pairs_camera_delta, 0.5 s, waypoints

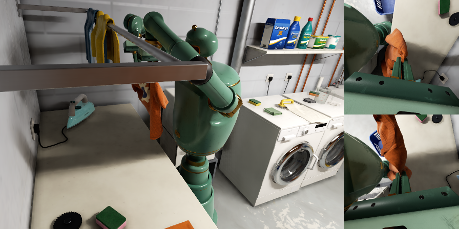R -166 -234 1124, 10 99 7, -90 12 -41, 3. L -85 -161 978, -7 90 44, -90 13 -41, 5. Base. Camera 1638, 9 -89 -44

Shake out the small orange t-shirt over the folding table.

R: position x=+22 y=+42 z=+38 rotation rx=+0.0 ry=-0.1 rz=+0.1 grip=-1 | L: position x=+23 y=+44 z=+32 rotation rx=-0.4 ry=-0.3 rz=+0.5 grip=-1 | base forward=+0 left=+0 turn_left=+0.0
